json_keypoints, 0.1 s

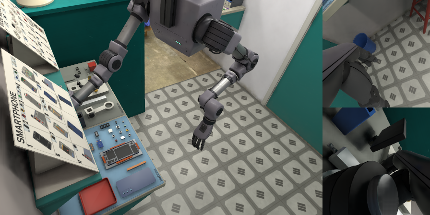R 505 -312 875, -37 9 -93, -26 -97 1, 38, tips 15 20 124, 23 73 125, 5 74 125, -11 40 66, -27 38 60. L 82 305 826, -33 10 -94, -94 8 34, 96, tips 15 12 123, 26 -105 124, 5 -106 125, -16 -106 122, -40 -102 103. Base. Camera 793 649 1857, -49 -47 -73, -72 69 5
{"right": {"points": [548.5, -323.6, 985.8, 512.2, -284.2, 874.5, 496.9, -340.6, 874.9], "thumb": [14.9, 20.1, 124.2], "index": [22.9, 73.5, 125.3], "middle": [5.0, 73.6, 125.1], "ring": [-11.3, 40.1, 66.4], "little": [-27.0, 37.5, 59.7]}, "left": {"points": [122.0, 292.8, 938.1, 27.8, 309.4, 845.4, 136.5, 300.7, 805.9], "thumb": [15.0, 12.0, 123.1], "index": [25.9, -105.4, 124.4], "middle": [5.0, -106.2, 125.3], "ring": [-16.1, -106.4, 121.7], "little": [-39.7, -102.0, 103.2]}, "base": [0.0, 0.0, 0.000]}

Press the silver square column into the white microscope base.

{"right": {"points": [548.1, -322.7, 981.3, 510.9, -287.7, 869.9, 498.1, -335.3, 870.2], "thumb": [14.9, 25.0, 124.2], "index": [22.9, 68.5, 125.3], "middle": [5.0, 68.6, 125.1], "ring": [-11.3, 39.3, 66.2], "little": [-27.0, 37.5, 59.8]}, "left": {"points": [122.1, 292.8, 938.1, 27.8, 309.3, 845.4, 136.5, 300.6, 805.9]}}
